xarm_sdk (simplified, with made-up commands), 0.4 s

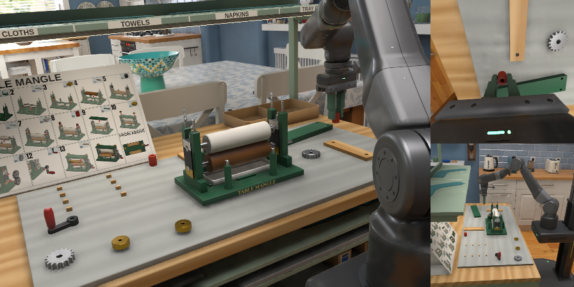R 585 -356 868, 0 0 -100, 0 100 0, 20. Base. Camera -240 480 1184, 84 -44 -32, -49 -87 -7
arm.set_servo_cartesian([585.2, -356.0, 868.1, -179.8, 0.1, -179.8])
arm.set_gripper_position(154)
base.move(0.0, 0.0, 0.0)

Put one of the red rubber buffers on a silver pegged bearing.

arm.set_servo_cartesian([565.6, -294.4, 922.5, -179.9, 0.0, -179.8])
arm.set_gripper_position(109)
base.move(0.0, -0.2, 0.0)
